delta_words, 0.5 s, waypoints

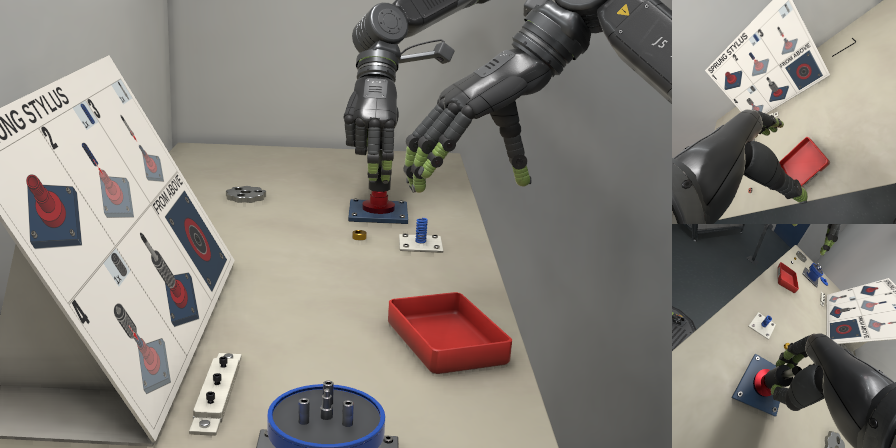R 77 356 1285, 0 100 0, -10 -1 -100, 25, tips 15 26 124, 24 66 126, 6 66 125, -10 43 56, -22 42 51. L 149 252 896, 0 100 0, 99 0 11, 96, tips 15 12 123, 21 -106 124, 4 -106 125, -13 -107 122, -28 -104 102. Base. Camera 427, 1 33 94, 100 -3 0

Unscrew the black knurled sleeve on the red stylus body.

R left 1 down 1 away 1 ccw 33 close 15t500519494i498488497m500490496r500500500l500500500 L right 0 B500500500
